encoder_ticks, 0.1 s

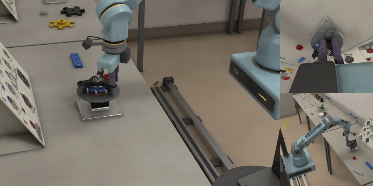R joints 15 51 37 86 -52 64 -131, 639 66 120, 0 0 -100, 56 83 0, 14. Torso joints 531. Base. Camera 921 1213 743, -26 -83 -49, -96 29 2
2223,2629,2471,3030,1451,2778,558,14,531,0,0,2048

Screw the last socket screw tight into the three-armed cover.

2222,2629,2471,3030,1451,2778,558,7,531,0,0,2048
